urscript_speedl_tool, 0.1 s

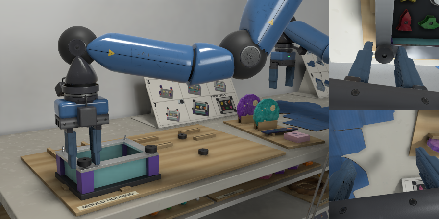R 444 204 1402, 0 100 0, -77 0 -63, 94. L -160 257 707, 0 100 0, 89 0 46, 36. Base. Camera 345, 0 21 98, 100 -1 0

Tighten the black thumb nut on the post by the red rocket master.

speedl(in_tool([0.000, 0.000, 0.000, 0.00, 0.00, 0.00]), a=5) # right
rq_move(0) # right
speedl(in_tool([0.007, -0.007, 0.005, -0.01, 0.00, -2.21]), a=5) # left
rq_move(156) # left
set_base([0.000, 0.000, 0.00])
